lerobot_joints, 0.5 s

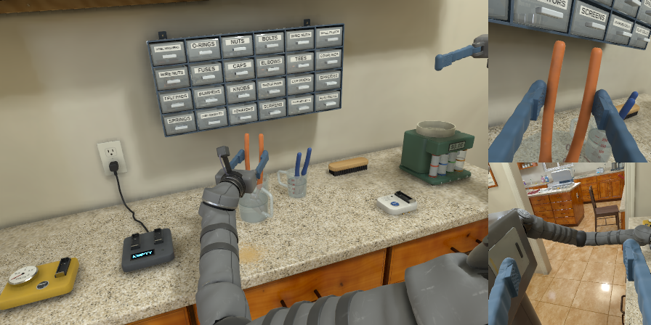R joints 43 40 15 115 -82 115 -55, 344 -228 433, -12 98 -14, 99 12 -3, 124. L joints 45 31 -40 81 -66 28 -77, 743 83 188, 62 -78 7, -78 -62 1, 57. Camera 12 525 533, 80 -45 -39, -52 -85 -8
{"right_j1.pos": 43.4, "right_j2.pos": 40.2, "right_j3.pos": 15.1, "right_j4.pos": 115.4, "right_j5.pos": -81.7, "right_j6.pos": 115.3, "right_j7.pos": -54.8, "right_grip.pos": 100, "left_j1.pos": 44.7, "left_j2.pos": 30.7, "left_j3.pos": -39.7, "left_j4.pos": 80.7, "left_j5.pos": -65.5, "left_j6.pos": 28.1, "left_j7.pos": -76.7, "left_grip.pos": 46}

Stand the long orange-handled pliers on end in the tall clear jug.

{"right_j1.pos": 43.4, "right_j2.pos": 40.2, "right_j3.pos": 15.1, "right_j4.pos": 115.4, "right_j5.pos": -81.7, "right_j6.pos": 115.3, "right_j7.pos": -54.8, "right_grip.pos": 100, "left_j1.pos": 43.5, "left_j2.pos": 29.9, "left_j3.pos": -38.8, "left_j4.pos": 80.1, "left_j5.pos": -65.1, "left_j6.pos": 28.5, "left_j7.pos": -78.8, "left_grip.pos": 92}
